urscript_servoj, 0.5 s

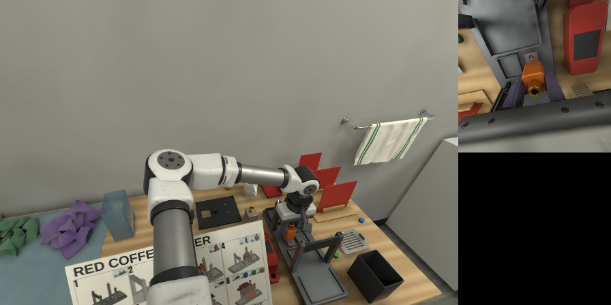R joints -10 99 105 105 85 73 -93, 617 -318 74, 1 0 -100, 0 100 0, 34. Torso joints 671. Base. Camera 256 -20 680, 80 -19 -57, -23 -97 0
servoj([-0.1735, 1.7344, 1.8394, 1.8322, 1.4906, 1.2707, -1.6288])
rq_move(177)
set_torso([0.671])
set_base([0.000, 0.000, 0.0000])

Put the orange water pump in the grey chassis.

servoj([-0.1732, 1.7327, 1.8421, 1.8327, 1.4936, 1.2683, -1.6300])
rq_move(110)
set_base([0.000, 0.000, -0.0001])
